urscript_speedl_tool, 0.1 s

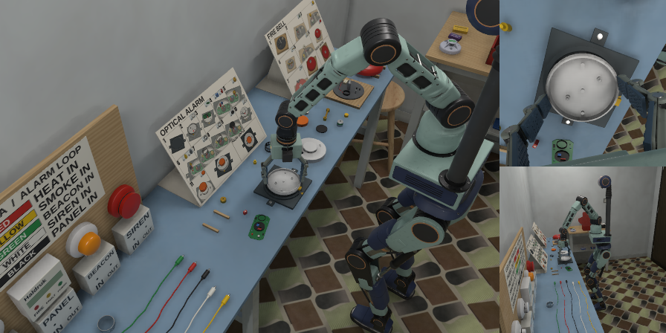R 110 1201 1116, 0 100 0, 100 0 7, 112. Base. Camera 2046, 0 71 70, 100 1 0

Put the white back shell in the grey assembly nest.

speedl(in_tool([0.003, -0.003, 0.017, 0.00, 0.00, 0.00]), a=5)
rq_move(65)
set_base([0.000, 0.000, 0.00])
